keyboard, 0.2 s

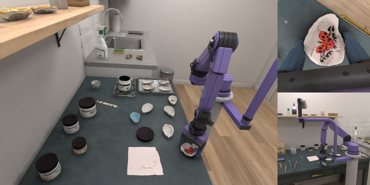R 276 602 469, 0 100 1, 67 0 -74, 74. Camera 618, 3 54 84, 100 -6 0

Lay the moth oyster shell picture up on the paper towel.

> r3 x8
